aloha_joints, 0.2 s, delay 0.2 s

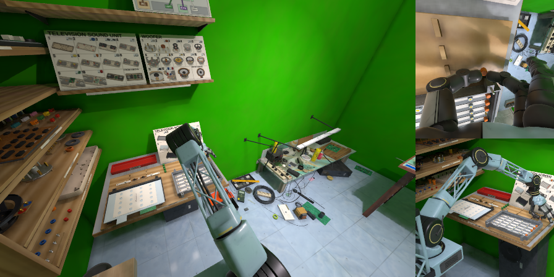R joints -11 61 -33 71 16 52 75, 885 -177 38, 0 -28 -96, -1 -96 28, 7, tips 0 -18 158, 30 96 176, 0 13 160, -30 95 176. Torso joints 505. Base. Camera 22 167 838, 77 -34 -54, -40 -91 0
[-0.189, 1.057, -0.577, 1.240, 0.276, 0.911, 1.303, 0.05, 0.000, -0.018, 0.158, 0.030, 0.096, 0.176, 0.000, 0.013, 0.160, -0.030, 0.095, 0.176, 0.505, 0.000, 0.000, 0.000]

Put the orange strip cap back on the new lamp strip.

[-0.232, 0.988, -0.639, 1.324, 0.288, 0.972, 1.438, 0.00, 0.000, -0.009, 0.153, 0.030, 0.096, 0.176, 0.000, -0.001, 0.152, -0.030, 0.095, 0.176, 0.505, 0.000, 0.000, 0.000]
